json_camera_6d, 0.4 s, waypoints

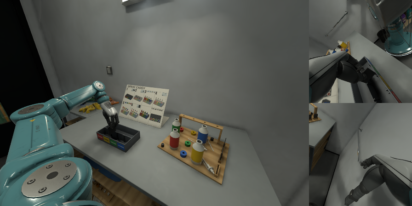R 405 243 -244, 0 94 35, 82 -20 53, 96, tips 15 -12 123, 21 106 124, 4 106 125. L -244 129 596, -4 93 37, -88 -21 43, 0, tips 16 -40 124, 21 -55 125, 4 -54 125. Base. Head 55 21. Camera 452, 0 -94 -35
{"right": {"position": [0.405, 0.243, -0.244], "rotation": [-0.570, -0.289, 0.769, 0.822, -0.203, 0.533], "gripper": 0.096, "thumb": [0.015, -0.012, 0.123], "index": [0.021, 0.106, 0.124], "middle": [0.004, 0.106, 0.125]}, "left": {"position": [-0.244, 0.129, 0.596], "rotation": [-0.474, 0.309, -0.824, -0.879, -0.214, 0.426], "gripper": 0.000, "thumb": [0.016, -0.040, 0.124], "index": [0.021, -0.055, 0.125], "middle": [0.004, -0.054, 0.125]}, "base": [0.000, 0.000, 0.000], "head": [0.965, 0.362]}

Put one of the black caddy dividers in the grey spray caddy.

{"right": {"position": [0.405, 0.243, -0.244], "rotation": [-0.570, -0.288, 0.770, 0.822, -0.202, 0.533], "gripper": 0.096, "thumb": [0.015, -0.012, 0.123], "index": [0.021, 0.106, 0.124], "middle": [0.004, 0.106, 0.125]}, "left": {"position": [-0.242, 0.136, 0.601], "rotation": [-0.517, 0.312, -0.797, -0.856, -0.186, 0.482], "gripper": 0.000, "thumb": [0.016, -0.048, 0.122], "index": [0.020, -0.050, 0.124], "middle": [0.004, -0.051, 0.124]}, "base": [0.000, 0.000, 0.000], "head": [0.963, 0.362]}
